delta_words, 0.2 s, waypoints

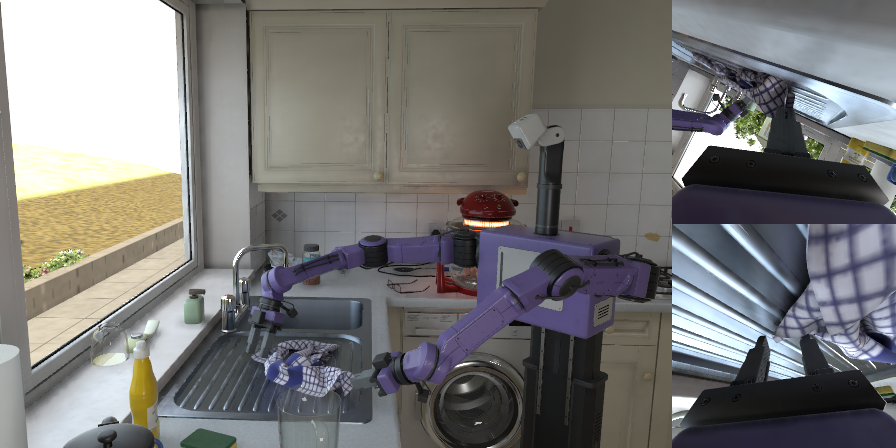R -224 611 1529, -25 92 -31, 79 1 -62, 43. L 54 571 1246, -73 44 52, -43 28 -86, 2. Camera 634, 0 15 99, 100 0 0

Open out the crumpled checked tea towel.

R down 1 tipaway 0 L right 1 near 1 tipaway 0 close 2
